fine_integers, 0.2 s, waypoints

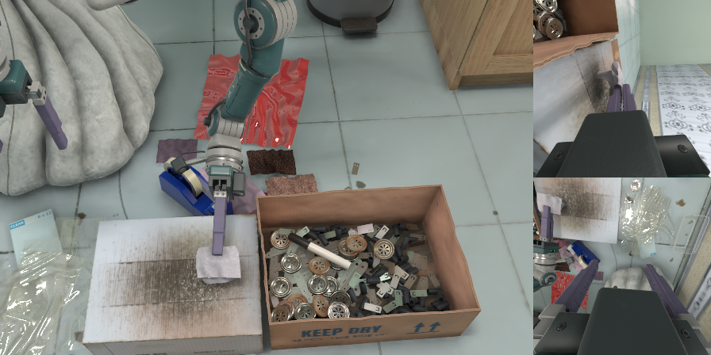R 331 -130 398, 0 0 -100, 0 -100 0, 80. L 406 118 175, 96 -10 -26, 26 -3 97, 3. Camera 799 181 986, -55 3 -84, 6 100 -1
33091,-12997,39813,-31411,-15,-8,8000,40588,11802,17460,14545,13177,10085,293

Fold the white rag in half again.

32998,-13058,39792,-31413,-12,-2,8000,37068,11965,15401,14551,13185,10094,0
